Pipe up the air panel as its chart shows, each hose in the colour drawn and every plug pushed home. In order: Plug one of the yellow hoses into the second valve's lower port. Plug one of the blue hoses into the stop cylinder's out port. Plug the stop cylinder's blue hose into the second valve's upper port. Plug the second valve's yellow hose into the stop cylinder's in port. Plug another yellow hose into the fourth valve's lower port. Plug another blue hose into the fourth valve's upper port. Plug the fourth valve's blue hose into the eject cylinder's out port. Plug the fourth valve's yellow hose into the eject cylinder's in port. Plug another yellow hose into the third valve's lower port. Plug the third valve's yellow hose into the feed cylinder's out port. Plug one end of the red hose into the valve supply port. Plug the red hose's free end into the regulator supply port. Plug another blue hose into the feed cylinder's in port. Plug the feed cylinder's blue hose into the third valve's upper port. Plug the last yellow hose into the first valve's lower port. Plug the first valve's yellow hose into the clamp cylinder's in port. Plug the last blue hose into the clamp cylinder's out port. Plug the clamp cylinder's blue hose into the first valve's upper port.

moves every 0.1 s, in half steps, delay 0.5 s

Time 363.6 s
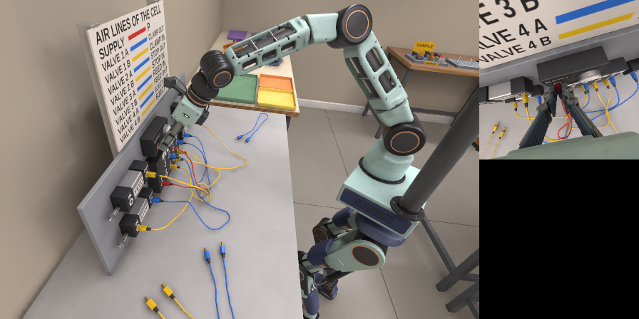C539 R450617411447585505510500600013e566534434

R496500500
R498498500
R498498500500500502512
hold
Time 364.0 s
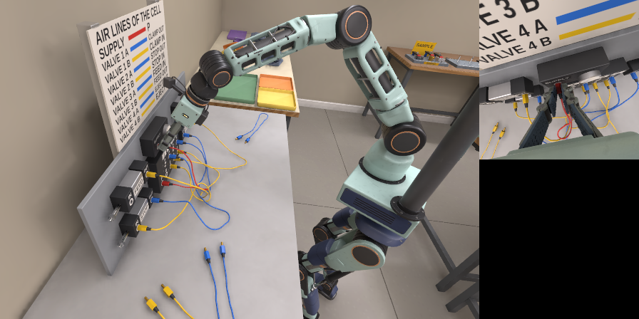C539 R450617410447585505510500600013e566534434

hold
hold
R502498500
R514484498
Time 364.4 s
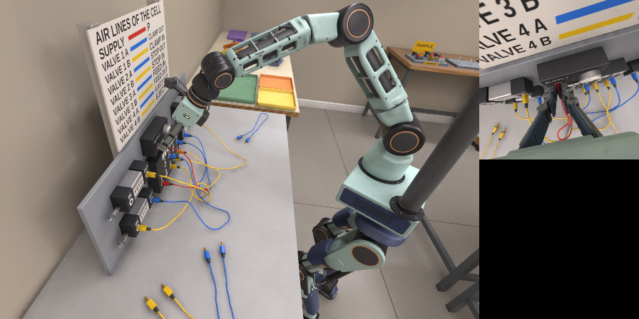C539 R450617410446584506510500600014e568533434

R530468495
R552456480500508500500
R565460465500518500500
R560496441500530500500e527474449
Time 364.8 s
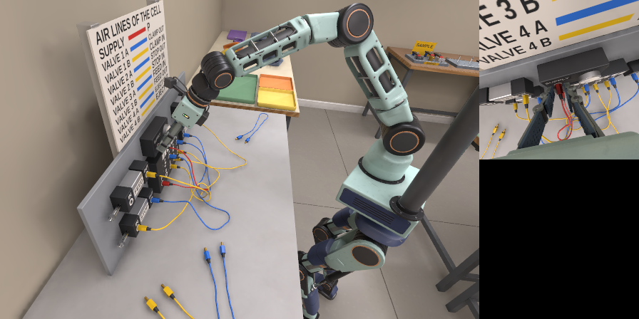C539 R450616411446584506510500600025e568533434

R548536426500540498500
R539560417500546498500
R539562415502546498500
R539560415502546498500
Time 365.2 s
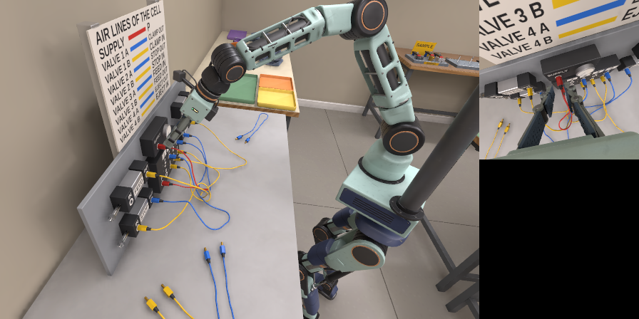C539 R460608406445583509516500599025e577524429

R537560418500546500500
R537562418500546500500
R539560417500546500500
R539560415498546500500
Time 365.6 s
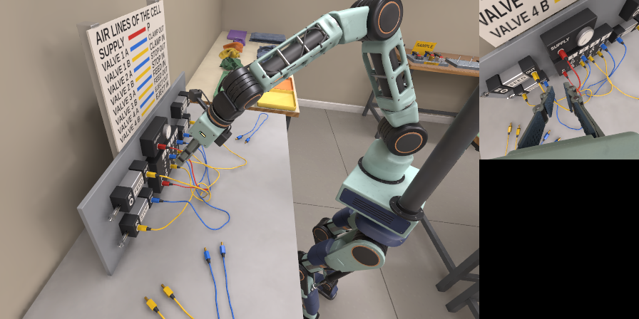C539 R468617392450584522542500591025e575525419

R539562415498544500500
R538564420500542500500
R534566428500540500500
R524568447500528500500
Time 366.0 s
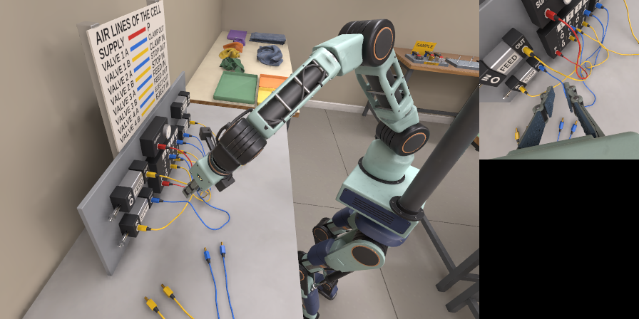C539 R477630374462584538570500571025e567534401

R513568468500516500500e483564472
R506558485498508500500
R502542496
R502522500
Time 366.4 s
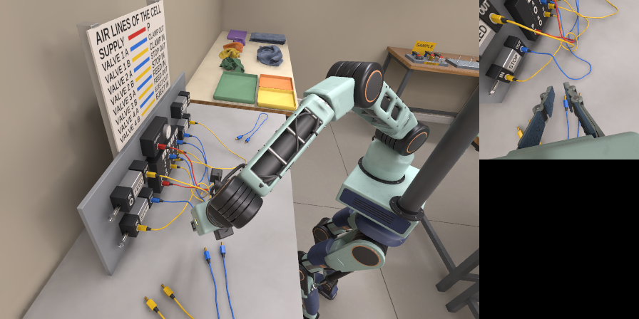C539 R486645354478585549591500541025e559555379

R500508500
hold
hold
R500520500
